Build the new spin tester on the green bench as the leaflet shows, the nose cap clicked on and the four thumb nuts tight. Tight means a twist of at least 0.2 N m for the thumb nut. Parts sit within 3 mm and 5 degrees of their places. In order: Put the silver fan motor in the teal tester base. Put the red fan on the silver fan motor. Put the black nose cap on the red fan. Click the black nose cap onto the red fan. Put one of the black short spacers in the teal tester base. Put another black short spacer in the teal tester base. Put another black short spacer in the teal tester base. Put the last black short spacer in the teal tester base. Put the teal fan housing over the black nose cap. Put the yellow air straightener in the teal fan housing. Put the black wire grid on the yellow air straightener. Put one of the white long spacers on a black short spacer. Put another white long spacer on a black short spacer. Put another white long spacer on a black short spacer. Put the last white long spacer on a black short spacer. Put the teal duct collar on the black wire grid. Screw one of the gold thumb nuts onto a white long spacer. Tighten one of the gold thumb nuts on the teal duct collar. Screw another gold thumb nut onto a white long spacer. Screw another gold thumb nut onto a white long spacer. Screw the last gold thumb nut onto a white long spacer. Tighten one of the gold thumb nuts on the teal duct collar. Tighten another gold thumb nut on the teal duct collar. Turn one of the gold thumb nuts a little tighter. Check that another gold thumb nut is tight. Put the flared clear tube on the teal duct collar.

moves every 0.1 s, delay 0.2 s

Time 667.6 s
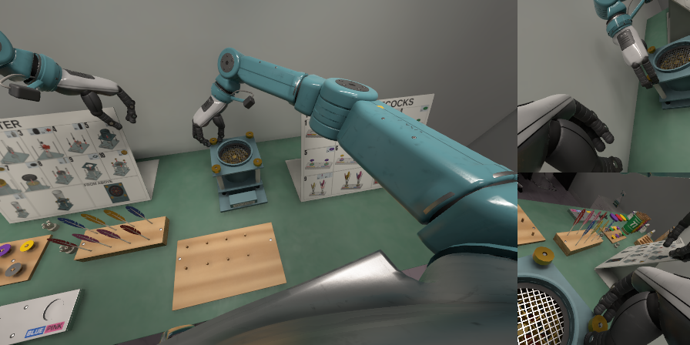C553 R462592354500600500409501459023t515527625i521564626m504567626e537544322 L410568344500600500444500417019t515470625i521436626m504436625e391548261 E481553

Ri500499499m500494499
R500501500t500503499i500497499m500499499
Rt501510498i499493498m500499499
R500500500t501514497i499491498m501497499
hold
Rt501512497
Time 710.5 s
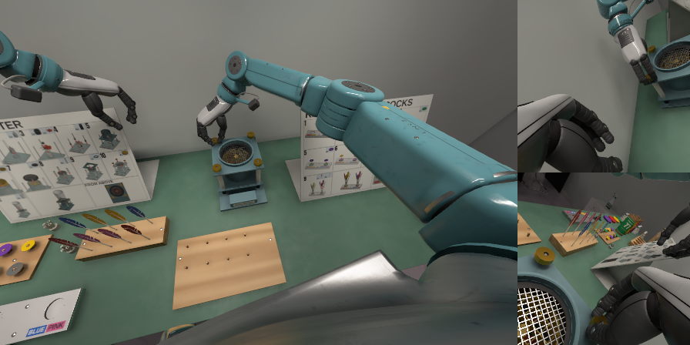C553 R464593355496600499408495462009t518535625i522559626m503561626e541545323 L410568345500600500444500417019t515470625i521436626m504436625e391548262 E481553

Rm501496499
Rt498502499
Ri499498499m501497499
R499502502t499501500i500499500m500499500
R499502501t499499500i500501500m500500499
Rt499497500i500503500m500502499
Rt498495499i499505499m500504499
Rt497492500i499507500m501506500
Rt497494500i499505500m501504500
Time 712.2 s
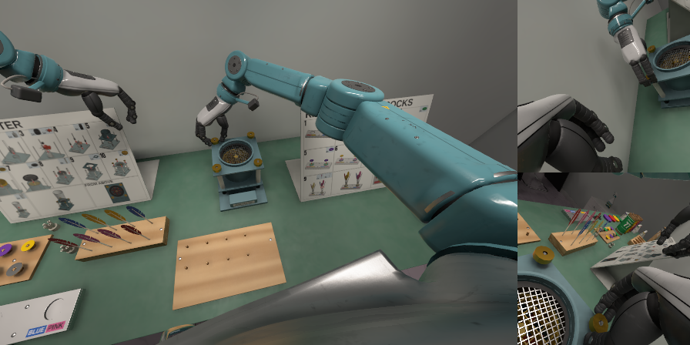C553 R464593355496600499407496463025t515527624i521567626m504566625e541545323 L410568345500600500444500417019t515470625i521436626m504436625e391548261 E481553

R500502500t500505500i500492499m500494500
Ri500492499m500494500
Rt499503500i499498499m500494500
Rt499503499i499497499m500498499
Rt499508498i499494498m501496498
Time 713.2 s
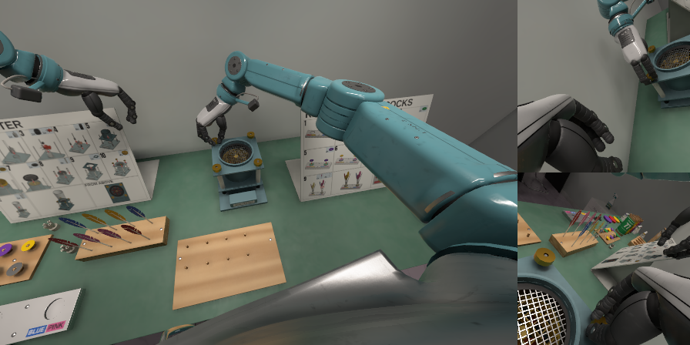C553 R464593355496600498408495462005t519536624i522553625m504559626e541545323 L410568345500600500444500417019t515470625i521436626m504436625e391548262 E481553

hold
hold
hold
hold
hold
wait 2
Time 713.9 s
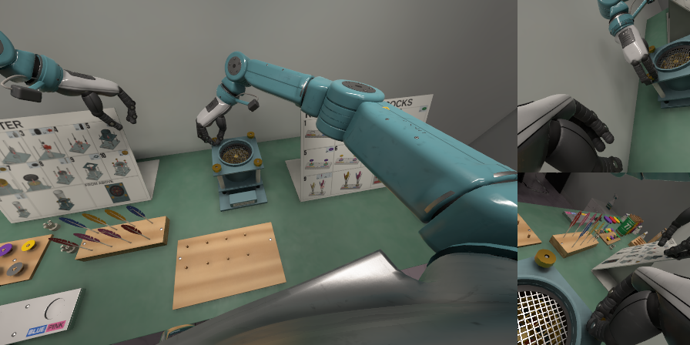C553 R464593354496600498408495462000t521541622i521551624m504559626e541545323 L410568345500600500444500417019t515470625i521436626m504436625e391548262 E481553

hold
hold
Rt494502499i500498499m500494497
Rt493493502i500507501m500501499
Rt492484503i500516502m500508499
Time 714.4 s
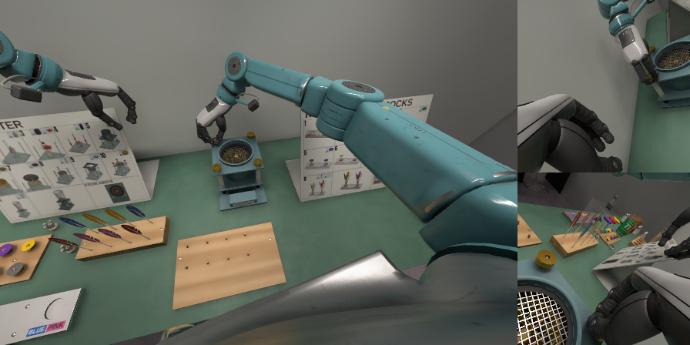C553 R464593354496600498408495462000t523544621i521550624m504559626e541545323 L410568345500600500444500417019t515470625i521436626m504436625e391548262 E481553

Rt492482503i500517502m501509500
Rt490480503i500514501m500507500
Rt489480502i500506500m500503500
Rt492490501i500501500
Rt498498500
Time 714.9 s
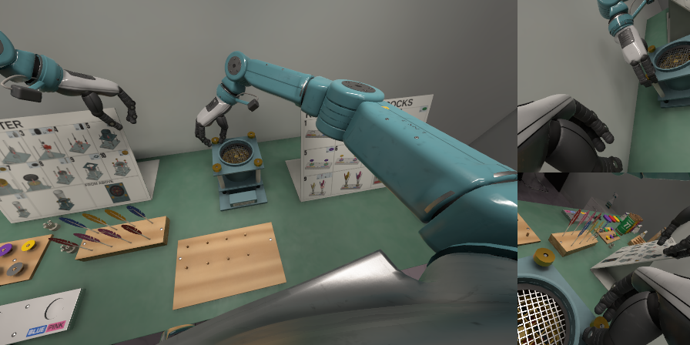C553 R464593355496600499407496463027t517527624i521569626m504568625e541545323 L410568345500600500444500417019t515470625i521436626m504436625e391548261 E481553

Rt502503500
Rt503505500
hold
Rt501502500
hold
R499502500500500500500
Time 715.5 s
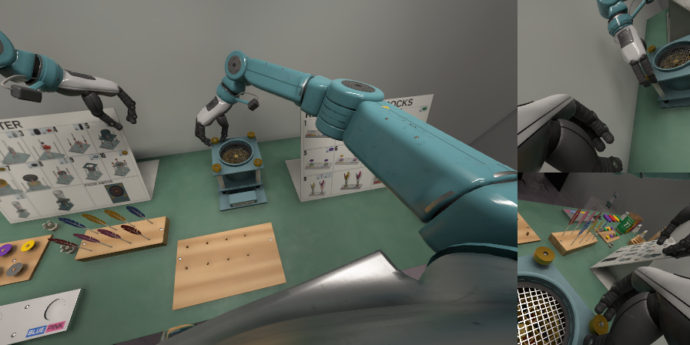C553 R464593355496600499407496463029t515525624i521568626m504568625e541545323 L410568345500600500444500417019t515470625i521436626m504436625e391548261 E481553

R498500500501500498500
R498499500502500496500
hold
hold
R500499500500500500500
hold
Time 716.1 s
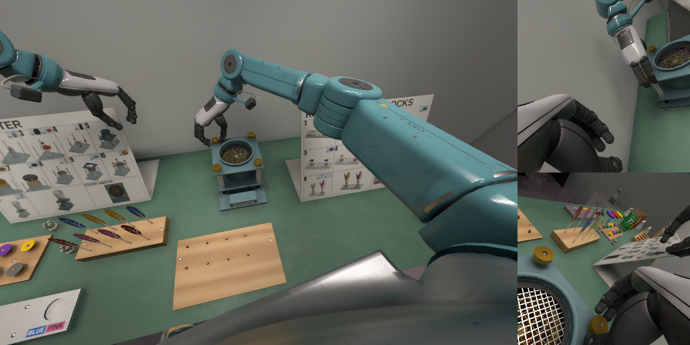C553 R463593355500600501407500463028t515525624i521568626m504568625e539544322 L410568345500600500444500417019t515470625i521436626m504436625e391548261 E481553

hold
hold
R499500500
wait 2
R500500501
hold
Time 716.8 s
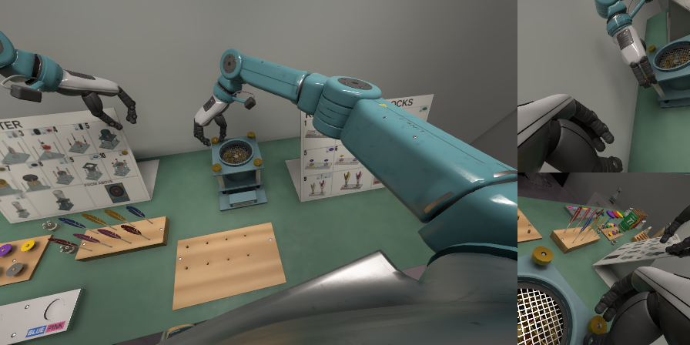C553 R463593355500600501407500462028t515525624i521568626m504568625e539543322 L410568345500600500444500417019t515470625i521436626m504436625e391548261 E481553

hold
Rt500503500i500495500m500496500
Rt500504500i500494500m500495500
Rt500504500i500494500m500495500
Rt500499500i500494500m500495500
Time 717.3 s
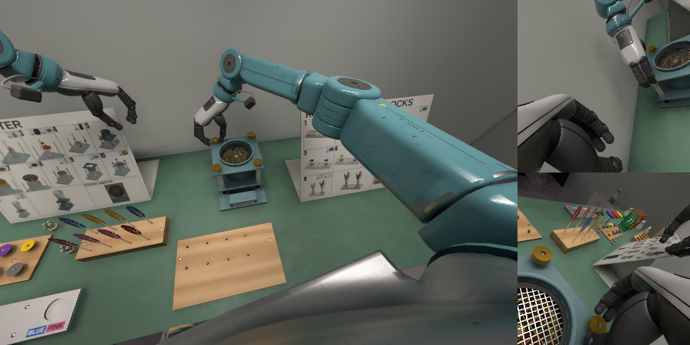C553 R463593355500600501407500463025t515526624i521566626m504566625e539543322 L410568345500600500444500417019t515470625i521436626m504436625e391548261 E481553

Ri500498500m500495500
Rm500494500
Rt500507499i500495498m500499499
Rt501513497i500492497m500499498
Rt501514497i500491498m500498498
hold
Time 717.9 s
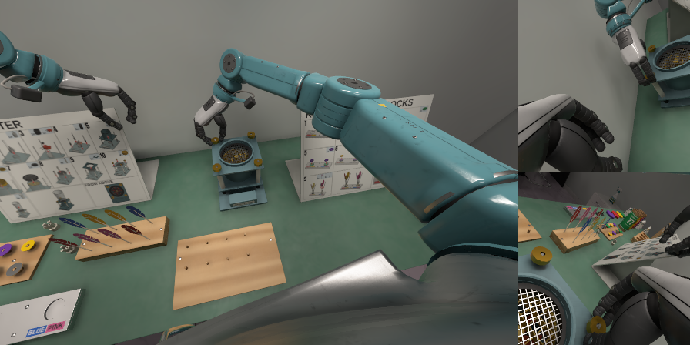C553 R463593355500600501407500462020t515526624i521561626m504560626e539543322 L410568345500600500444500417019t515470625i521436626m504436625e391548261 E481553

Ri499491497m501496498
hold
hold
R500500500500507500500t501513497m500496499e509496503
R500500500500513500500
R500500500500516500500i499491497
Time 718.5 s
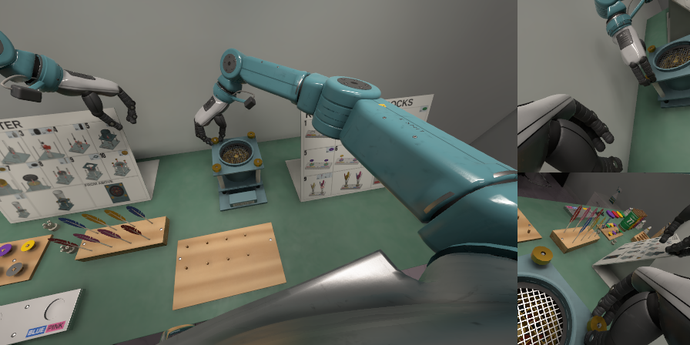C553 R463593355500600501407500463018t515528624i521560625m504561625e539543322 L410568345500600500444500417019t515470625i521436626m504436625e391548261 E481553

R500500500500517500500m500495498
R500500500500517500500t504514496
R500500501500517501500t505515496i499491497
R500500501500517501500t506516496i499490497m501494498
R500500501500516500500
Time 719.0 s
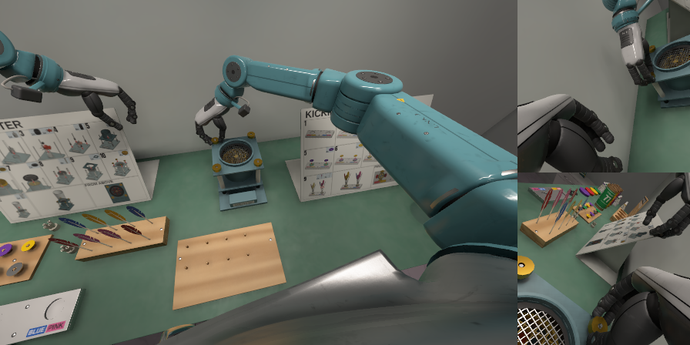C553 R463593355501600501400501492017t512528624i521560625m504561625e547542324 L410569345500600500444500417019t515470625i521436626m504436625e391548261 E481553

R500500501500510500500t507516495e506492501
hold
hold
hold
R500500500t508521494i499486495m500492497
